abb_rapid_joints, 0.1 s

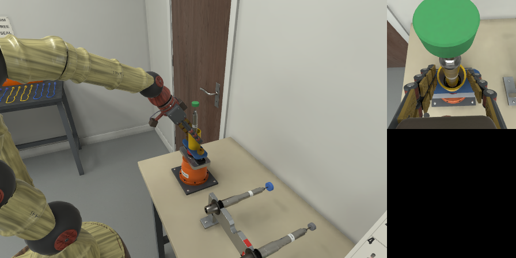R joints -21 -21 27 110 -27 36 46, 540 114 1041, 57 -7 -82, -12 -99 0, 62. Torso joints 55. Camera 130 -501 1506, 47 72 -51, 84 -54 2
MoveAbsJ [-20.6,-21.1,27.3,109.6,-27.0,35.5,45.6], vmax, fine, tool0;
g_MoveTo 61.5;
Set_torso [54.8];

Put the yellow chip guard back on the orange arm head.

MoveAbsJ [-20.6,-21.4,27.2,109.7,-26.9,35.8,45.4], vmax, fine, tool0;
